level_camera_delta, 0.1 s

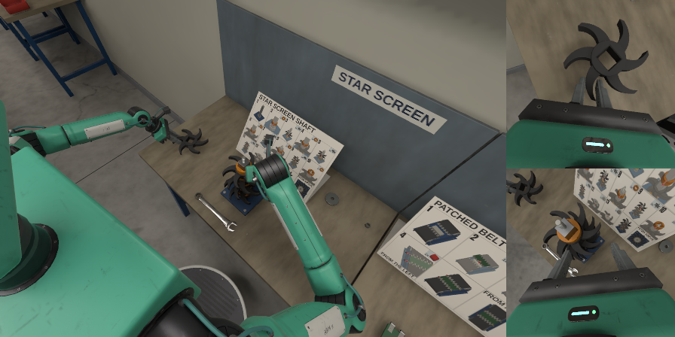R 37 697 442, -7 85 52, 99 0 15, 78. L -337 891 748, 52 84 16, 29 0 -96, 20. Base. Camera 956, 1 83 55, 100 -2 0

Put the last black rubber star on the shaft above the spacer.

R549515477501508500500 L529460476500505499480 B500500500
